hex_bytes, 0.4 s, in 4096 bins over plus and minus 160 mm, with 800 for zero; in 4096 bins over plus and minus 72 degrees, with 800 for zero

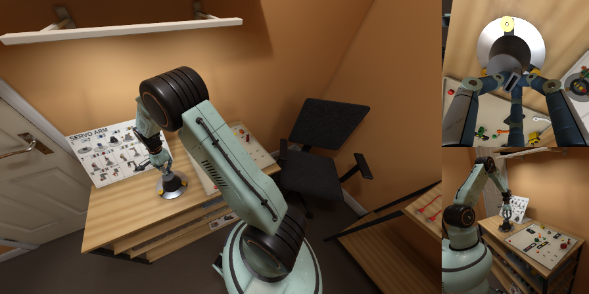R -280 640 413, 4 100 -6, -39 7 92, 9, tips 0 -18 147, 8 6 145, -7 6 145. Base. Head -48 48. Camera 1553, 0 74 67, 100 0 0

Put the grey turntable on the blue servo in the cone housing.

80080281D800800800FFF8008008007F180B7FE8007FF800800800800800800
